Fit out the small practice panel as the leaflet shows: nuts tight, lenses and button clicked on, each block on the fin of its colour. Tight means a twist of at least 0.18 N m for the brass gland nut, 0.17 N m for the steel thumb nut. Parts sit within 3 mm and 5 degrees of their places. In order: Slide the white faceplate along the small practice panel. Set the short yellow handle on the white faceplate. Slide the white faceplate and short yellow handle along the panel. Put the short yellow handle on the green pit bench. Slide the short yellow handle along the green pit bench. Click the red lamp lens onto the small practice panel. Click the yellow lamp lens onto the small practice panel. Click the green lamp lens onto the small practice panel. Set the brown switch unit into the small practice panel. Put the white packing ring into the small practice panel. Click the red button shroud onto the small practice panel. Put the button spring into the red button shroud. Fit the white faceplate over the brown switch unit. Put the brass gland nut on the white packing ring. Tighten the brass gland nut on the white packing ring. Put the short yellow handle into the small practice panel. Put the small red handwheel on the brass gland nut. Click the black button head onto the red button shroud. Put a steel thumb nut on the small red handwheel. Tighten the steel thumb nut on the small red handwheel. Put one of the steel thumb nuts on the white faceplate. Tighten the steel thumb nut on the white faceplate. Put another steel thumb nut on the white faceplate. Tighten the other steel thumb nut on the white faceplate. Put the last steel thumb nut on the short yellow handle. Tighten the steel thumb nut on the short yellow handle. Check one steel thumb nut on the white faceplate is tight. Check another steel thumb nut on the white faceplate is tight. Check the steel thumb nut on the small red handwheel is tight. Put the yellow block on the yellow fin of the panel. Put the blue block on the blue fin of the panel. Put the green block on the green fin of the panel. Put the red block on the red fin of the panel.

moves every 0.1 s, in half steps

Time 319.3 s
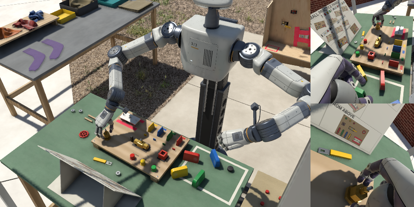C541 R427773507500600500426500432040t515519624i524574625m506575626r490540565l479539559e439715607 L568727450495587549599500511014t515474625i515433626m507457574r490460566l479461559e660692476

Rt500502500i500498500m500497500
Rt500505500i500495500m500494500
hold
Rt500505500i500495500m500494500
Rt500504500i500495500m500494500
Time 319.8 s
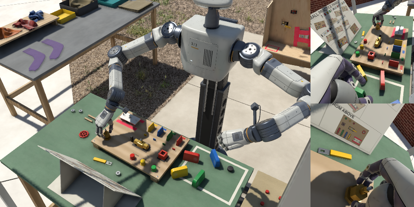C541 R427773507500600500426500432029t515524624i524569625m506568626r490540566l478539559e439715607 L568727450495587549599500511014t515474625i515433626m507457574r490460566l479461559e660692476

Rt500504500i500495500m500494500
Rt500504500i500501500m500499500
Rt500506498i499497499m500496498
Rt501517495i499491498m500491496r500500498l501500498
Rt503526491i498485496m499486494r500500497
Rt503526491m499485494l501500497
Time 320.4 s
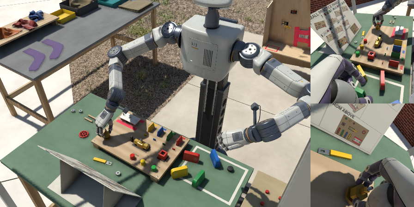C541 R427774507500600500426500432022t515528624i524566625m506565625r490540564l479539558e439715607 L568727450495587549599500511014t515474625i515433626m507457574r490460566l479461559e660692476

R500500500500526500500t503527490i498486495r500500497
R500500500500564500500i498487496m500485494r500500497l501500498
R499500498500590500500r500500497l500500498e519530433
R498500501501598502500t507527490m499483493r500500497l500500498
R500500503501600502500
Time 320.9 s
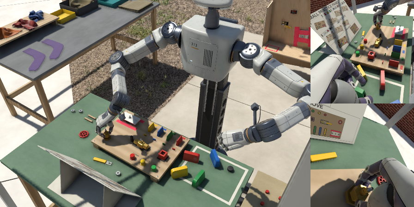C541 R427774507500600500403500477019t509529623i524563625m507563625r491540560l479539554e442720596 L568728450495587549599500511014t515474625i515433626m507457574r490460566l479461559e659692476

R502498499500598500500t512527490m498487494r500501497l500501498
R502498496500572500500
R502498493502536499500
Rt518525491i497488496m500489495r499501499l500501499
R502498496t520525491l500501499
